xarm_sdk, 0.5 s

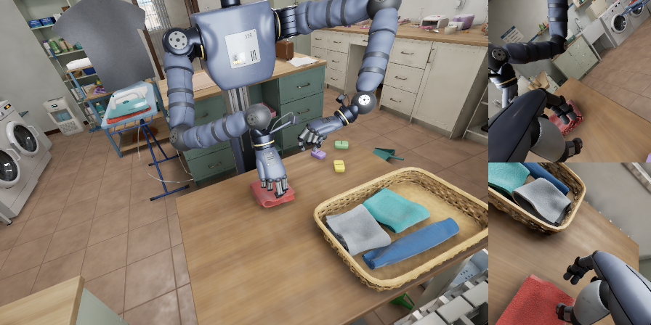R 526 -95 88, -24 1 -97, 97 -8 -24, 38, tips 15 20 124, 24 73 125, 6 74 125, -10 40 66, -21 39 59. L 421 91 103, -9 -36 -93, 24 90 -37, 29, tips 15 -25 124, 24 -69 126, 7 -69 125, -10 -40 66, -22 -39 59. Base. Camera 1017 -300 584, -78 19 -59, 34 93 -15
right.set_servo_cartesian([526.4, -94.6, 88.5, -166.1, 0.3, 85.4])
right.set_gripper_position(338)
right.move_thumb(14.6, 20.3, 124.1)
right.move_index(23.5, 73.3, 125.4)
right.move_middle(6.1, 73.8, 125.2)
right.move_ring(-9.8, 40.4, 66.0)
right.move_little(-21.4, 39.4, 59.3)
left.set_servo_cartesian([420.8, 91.2, 102.5, -158.1, 0.5, 165.2])
left.set_gripper_position(258)
left.move_thumb(14.6, -24.7, 124.2)
left.move_index(23.9, -68.8, 125.6)
left.move_middle(6.6, -68.9, 125.3)
left.move_ring(-9.9, -40.1, 65.9)
left.move_little(-21.7, -39.5, 59.1)
base.move(0.0, 0.0, 0.0)

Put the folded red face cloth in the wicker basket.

right.set_servo_cartesian([479.2, -90.4, 91.5, -181.3, 0.5, 85.2])
right.set_gripper_position(450)
right.move_thumb(14.5, 14.4, 124.1)
right.move_index(23.5, 80.0, 125.4)
right.move_middle(6.1, 79.3, 125.2)
right.move_ring(-9.8, 40.5, 66.2)
right.move_little(-21.0, 39.6, 59.4)
left.set_servo_cartesian([421.0, 91.4, 102.3, -158.2, 0.5, 165.2])
left.set_gripper_position(260)
left.move_thumb(14.7, -24.5, 124.2)
left.move_index(23.9, -68.0, 125.6)
left.move_middle(6.6, -68.1, 125.3)
left.move_ring(-9.9, -40.1, 66.0)
left.move_little(-21.5, -39.6, 58.7)
